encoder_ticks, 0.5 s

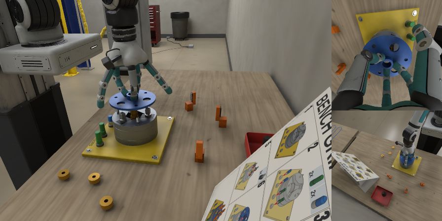R joints 23 11 133 2 36 -145, 409 -140 145, 0 2 -100, -51 86 2, 27, tips 0 -20 145, 89 -29 145, 13 17 146, -13 18 146, -100 -32 140. Torso joints 755. Base. Camera 626 -697 392, -19 87 -46, 98 20 -4
2309,2176,3558,2074,2461,393,27,0,-20,145,89,-29,145,13,17,146,-13,18,146,-100,-32,140,755,0,0,2048

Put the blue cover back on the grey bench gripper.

2310,2222,3561,2081,2414,385,12,0,2,132,89,-29,145,-3,0,132,3,1,133,-100,-32,141,755,0,0,2048
